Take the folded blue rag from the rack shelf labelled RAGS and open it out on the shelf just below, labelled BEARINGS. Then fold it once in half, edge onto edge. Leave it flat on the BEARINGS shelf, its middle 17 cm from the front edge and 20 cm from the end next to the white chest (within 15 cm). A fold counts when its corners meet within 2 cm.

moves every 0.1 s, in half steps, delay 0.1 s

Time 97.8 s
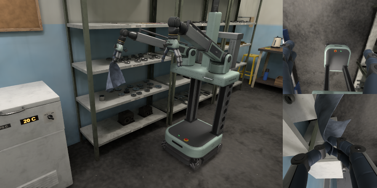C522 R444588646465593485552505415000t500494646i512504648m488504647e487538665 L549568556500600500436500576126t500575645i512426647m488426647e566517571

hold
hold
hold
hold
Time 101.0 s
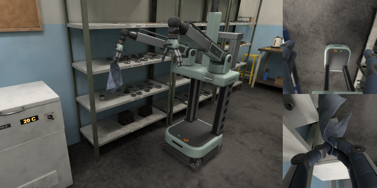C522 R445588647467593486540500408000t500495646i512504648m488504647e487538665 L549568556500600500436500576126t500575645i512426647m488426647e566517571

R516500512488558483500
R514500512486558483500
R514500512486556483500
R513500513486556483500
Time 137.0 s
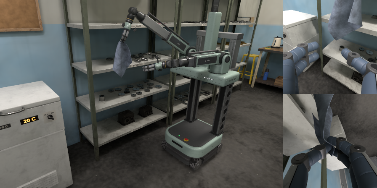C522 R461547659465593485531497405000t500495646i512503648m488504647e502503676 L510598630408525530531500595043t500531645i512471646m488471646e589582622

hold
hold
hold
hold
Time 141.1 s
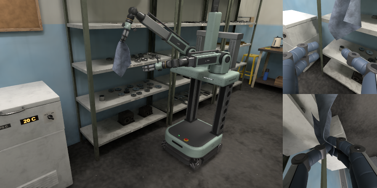C522 R461547659465593485531497405000t500495646i512503648m488504647e502503676 L510598630408525530531500595043t500531645i512471646m488471646e589582622

hold
hold
hold
hold
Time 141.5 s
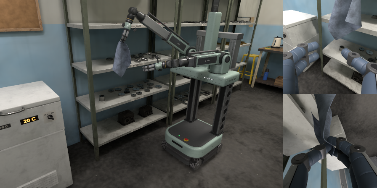C522 R461547659465593485531497405000t500495646i512503648m488504647e502503676 L510598630408525530531500595043t500531645i512471646m488471646e589582622

hold
hold
hold
L483498507507510508500t500495500i500504500m500504500
L465500516513520519500
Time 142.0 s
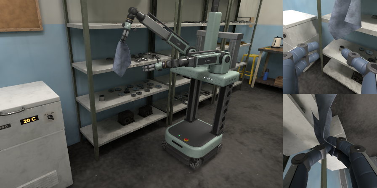C522 R461547659465593485531497405000t500495646i512503648m488504647e502503676 L509598630408524530531500595043t500531645i512471646m488471646e589582622

L452500520516528524500
L448500521517530526500
L448500521519530525500t500490497i500507498m500507498
L449500523519530527500t500497499i500502500m500502500
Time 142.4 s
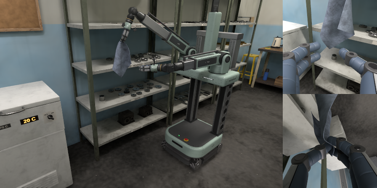C522 R461547659465593485531497405000t500495646i512503648m488504647e502503676 L502597634411511544544497590035t500526645i512475646m488475646e579588617

L450500522519530527500t500490498i500507499m500507499
L450500522517530528500t500504502i500498502m500498502
L450500522517530526500i500498501m500498501
L452498522517530526500
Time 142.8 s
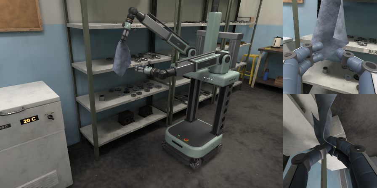C522 R461547659465593485531497405000t500495646i512503648m488504647e502503676 L492597639422488562563496578025t500520644i512479646m488479646e565599611

L459498522517528526500
L463496522516526524500
L468494525514520517500
L471492528509512510500
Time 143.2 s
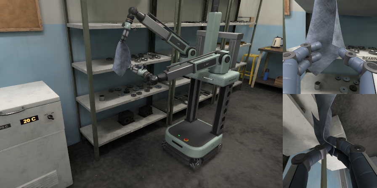C522 R460547659465593485531497405000t500495646i512503648m488504647e502503676 L485597643437471572575499566031t500525646i512476647m488476647e548608608

L479486532506508504500
L484484535503506503500
L486482536503506503500
L488482535505504503500
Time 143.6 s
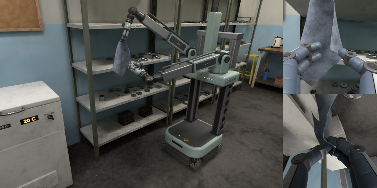C522 R460547660465593485531497405000t500495646i512503648m488504647e502503676 L481595649442466574579500562032t500525646i512476647m488476647e540610611

L488482535505504503500
L490484533505506503500
L494488521503504503500
hold
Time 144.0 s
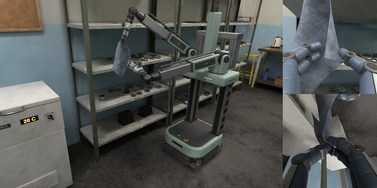C522 R460547660465593485531497405000t500495646i512503648m488504647e502503676 L479592655445463575581499559032t500525646i512476647m488476647e537609616

L501496504
hold
hold
Lt500495500i500505500m500505500
hold
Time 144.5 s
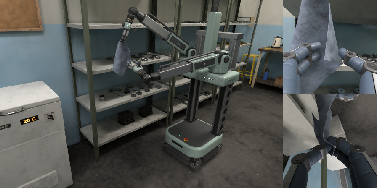C522 R460547660465593485531497405000t500495646i512503648m488504647e502503676 L479591656445462575581500559031t500525646i512476647m488476647e536609617

Lt500495500
Lt500495500i500505500m500505500
Lt500495500i500505500m500505500
Lt500495500i500505500m500505500
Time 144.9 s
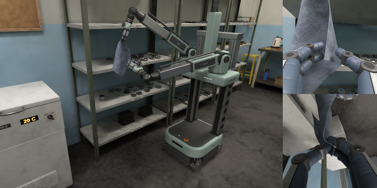C522 R460547660465593485531497405000t500495646i512503648m488504647e502503676 L479591656445462575581500559019t500518646i512482647m488482647e536609617

Lt500495500i500505500m500505500
Lt500495500i500505500m500505500
Lt500495500i500505500m500505500
Lt500495500i500505500m500505500
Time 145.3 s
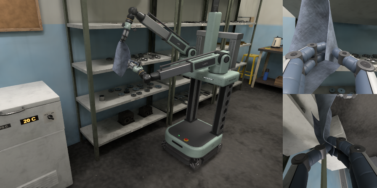C522 R460547660465593485531497405000t500495646i512503648m488504647e502503676 L479591656445462575581500559008t500512646i512488647m488488647e536609617

Lt500495500i500505500m500505500
Lt500495500i500505500m500505500
Lt500495500i500505500m500505500
Lt500495500i500505500m500505500
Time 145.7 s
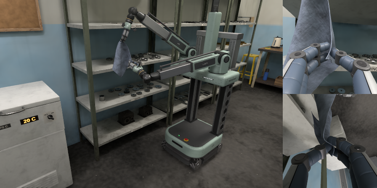C522 R460547660465593485531497405000t500495646i512503648m488504647e502503676 L479591656445462575581500559000t500507646i512493647m488493647e536609617

Lt500494499i500506499m500506499
Lt500497499i500503499m500503499
Lt500491496i500507497m500508497
Lt500486493i500511495m500511495
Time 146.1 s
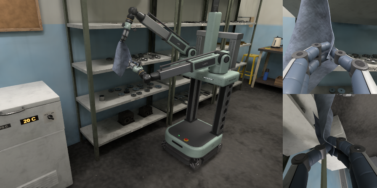C522 R460547660465593485531497405000t500495646i512503648m488504647e502503676 L479591656445462575581500559000t500507647i512493648m488493648e536609617

Lt500483492i500514494m500514494
Lt500483492
hold
Lt500484492
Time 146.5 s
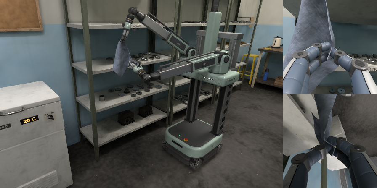C522 R460547660465593485531497405000t500495646i512503648m488504647e502503676 L479591656445462575581500559000t500506647i512494648m488494648e536609617

hold
hold
hold
R494512502499504498500 L516498497491492492500
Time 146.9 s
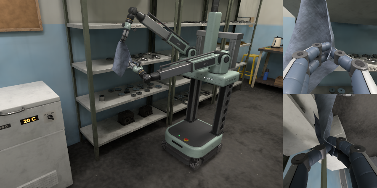C522 R460547660465593485531497405000t500495646i512503648m488504647e502503676 L479591656445462575581500559000t500506647i512494648m488494648e536609617

R487526504497508499500 L530500495482482485500
R481538506497510499500 L540500493476476478500
R481540506497512499500 L540498493476474476500
R478540505497512499500 L538496494476474476500
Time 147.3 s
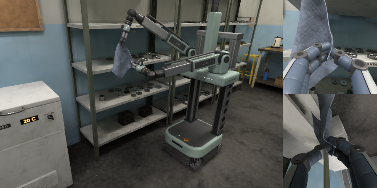C522 R458551660465593486527495404000t500495646i512503648m488504647e500506677 L483592655435475572574499567000t500506647i512494648m488494648e545604618

R478540505497512499500 L536496495476474476500
R479540507497512499500 L533492498477476476500
R480540509496512499500 L527490500479476473500
R480540509496512501500 L524486503481476473500
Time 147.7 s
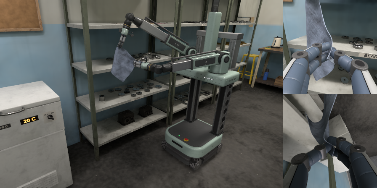C522 R454559661465593487520493402000t500495646i512503648m488504647e497513677 L489592654422496563563499578000t500506647i512494648m488494648e559593623

R480540509496512501500 L520482504480474471500
R480538509496512501500 L517480507480474471500
R480538509496512501500 L513476506482474470500
R479540507496512501500 L509474508484476470500
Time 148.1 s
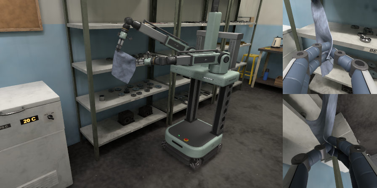C522 R450566663464592487512491401000t500495646i512503648m488504647e494519679 L492590655415517549550499587000t500506647i512494648m488494648e568581630

R479540507496512501500 L506472506486476469500
R480542509496512501500 L503468510486478469500
R480540509496510499500 L499466511487478466500
R482540508496510499500 L495464512487478466500
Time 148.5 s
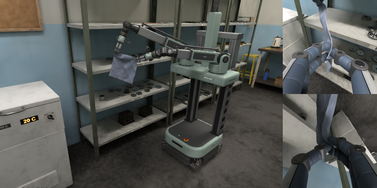C522 R446574665462592487505488401000t500495646i512503648m488504647e492526680 L493586656414538535537499593000t500506647i512494648m488494648e570567638

R482538508496510501500 L494466508488478468500
R489526506496508501500 L497474503491484478500
hold
hold
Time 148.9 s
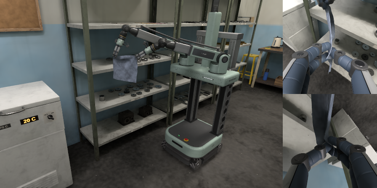C522 R443580666462592487500486401000t500495646i512504648m488504647e489532681 L492581657419554522526500596000t500506647i512494648m488494648e566554646

hold
hold
hold
hold
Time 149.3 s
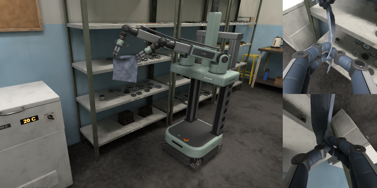C522 R443580666462591487500486401000t500495646i512504648m488504647e489533681 L492581657419554522526500597000t500506647i512494648m488494648e566553647

hold
hold
hold
hold
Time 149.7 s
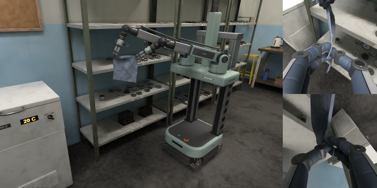C522 R443580666462591487500486401000t500495646i512504648m488504647e489533681 L492581657419554522526500597000t500506647i512494648m488494648e566553647

hold
hold
hold
hold
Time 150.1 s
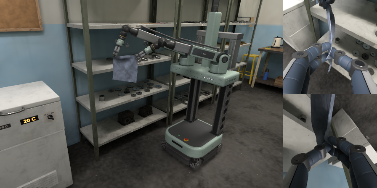C522 R443580666462591487500486401000t500495646i512504648m488504647e489533681 L492581657419554522526500597000t500506647i512494648m488494648e566553647

hold
hold
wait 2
R493520498506488504500 L495520518499500503500
R488542495509478510500 L491542537496502508500
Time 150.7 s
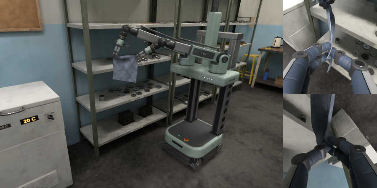C522 R443580666462591487500486401000t500495646i512504648m488504647e489533681 L492581657419554522526500597000t500506647i512494648m488494648e566553647

R484560495513468513500 L486560553495504510500
R484562497514466512500 L486562553495504510500
R482560502514464512500 L484562556495504510500
R479558507514466512500 L484558554495506510500
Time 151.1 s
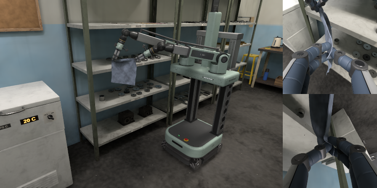C522 R441589665458590487516493402000t500495646i512503648m488504647e489541681 L490590665417551522528504596000t500506647i512494648m488494648e565562653

R474554517512474511500 L480552555489510512500
R471548528509486508500 L476546554485514513500
R467538540506496504500 L472536549482516516500
R464530552505502503500 L472528545480518517500
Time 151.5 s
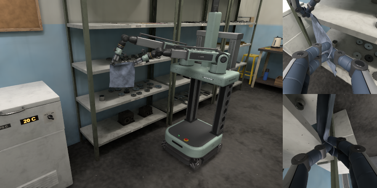C522 R436599668456588486533502406000t500495646i512503648m488504647e487550683 L486599675415546523532511594000t500506647i512494648m488494648e563572660

R464522558505504503500 L473520540478520516500
R466518564503506503500 L475516540475520514500
R469512567501508504500 L476510537473520513500
R472508570501510502500 L478508535470520512500
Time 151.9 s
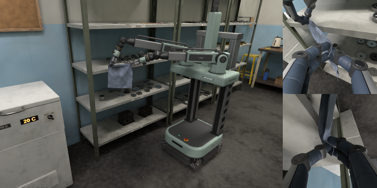C522 R431604678454588489531505405000t500495646i512503648m488504647e483555690 L480604682413542527540527588000t500506647i512493649m488494648e558579664

R475504571501510502500 L479504532470520512500
R477502573501510502500 L481502531470518510500
R479500572499510503500 L480500530471518509500
R480500574499512503500 L480500530471518509500
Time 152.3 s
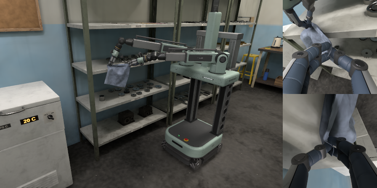C522 R426606690453588492526505404000t500495646i512503648m488504647e479556699 L476606689414541529547545576000t500506647i512493649m488494648e553580668

R482500573499512503500 L480500528471518507500
R482498573499514503500 L480500528468516506500
R484498573499514503500 L477498526468514506500
R486498574499516503500 L477498526468514506500
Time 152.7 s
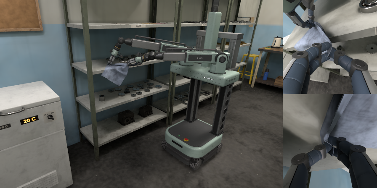C522 R423606703452587495520505402000t500495646i512503648m488504647e477557709 L471607694415542531552560562000t500506647i512493649m488494648e549580672

R489498575499516503500 L477498526468514506500
R489496575499516503500 L475498527468514504500
R491496575499516503500 L475496525468514504500
R492498574499516503500 L474498523467514502500
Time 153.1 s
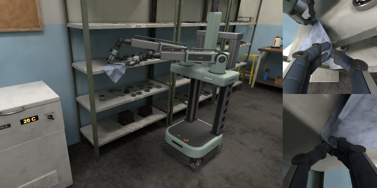C522 R421607716450587498511504401000t500496645i512504648m488504647e476557718 L467607699416545529554572544000t500506647i512493649m488494648e543579678

R498498572498516501500 L475498521467514502500
R500498571496516501500 L475498521466514500500
R504496570497518503500 L475498521466514500500
R506498570497518503500 L477498520466514500500
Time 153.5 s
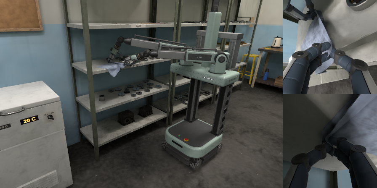C522 R420607729450586501502503400000t500496645i512504648m488504647e475557727 L462608704417549527556579525000t500506647i512493648m488494648e537578683

R510498564497518503500 L480500517468512500500
R512498557498514501500 L484498516473510500500
R516498549498510501500 L492498513479506500500
R520498542500506500500 L497498509485504501500
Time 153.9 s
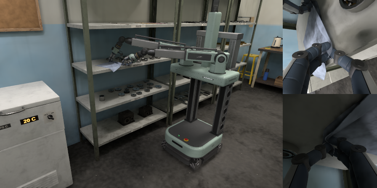C522 R421607740449586505491500400000t500496645i512505648m488504647e477558735 L458608708419554523556582505000t500506647i512493648m488494648e532576688

R525498538 L502498508487502500500
R526498534500504500500 L504498507489502499500
R518500524
hold
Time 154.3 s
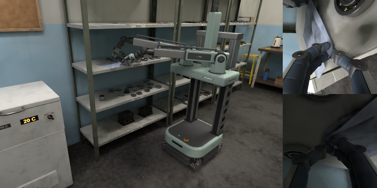C522 R425607747449586506489500401000t500496645i512505648m488504647e481558740 L458609710419555521556583496000t500506647i512494648m488494648e531575692

hold
hold
R501498504
Rt500505496i500493495m500497497
R502496506t500491499i500507498m500509499
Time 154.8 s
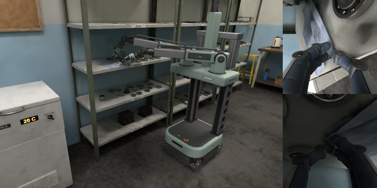C522 R426607749449586506488499401000t500496645i512505648m488504647e482558741 L458609711420556520556583495000t500506647i512494648m488494648e531575693

Rt500481500i500516498m500518500
R501496504t500480501i500517499m500519500
R501496502i500514500
R503494501t500494500i500507500m500506500
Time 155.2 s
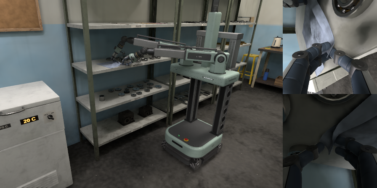C522 R426607750449586506488500401024t500479645i512519646m488520646e482558742 L458609711420556520556583495000t500505647i512494648m488494648e531575692

R503494501t500499500i500502500
R501490504 L501496497501500502500
R502488506 L501496497503502503500
R501478510 L501496497508504504500
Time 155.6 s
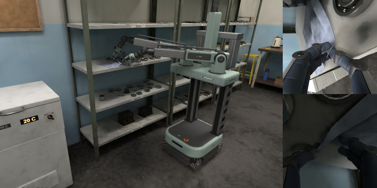C522 R426606751449586506488500401031t500476645i512524646m488523646e482557743 L458609710419556520556583495000t500505647i512494648m488494648e531575692

R503472510502498499500 L501494497510504505500
R503460501504492501500 L503494495515506506500
R502454487508484499500 L503496495517508507500
R498452461511476501500 L503498495519510506500
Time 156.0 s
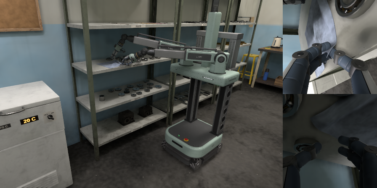C522 R426601752449586506490501400030t500476645i512524646m488523646e482554744 L458608710419552526553585499000t500505647i512494648m488494648e532576689

R495458439513472500500 L501498496519508506500
R492470429515468501500 L501498497518508505500
R490484430515466501500 L501498497516508503500
R487494427516464503500 L501498497515508501500
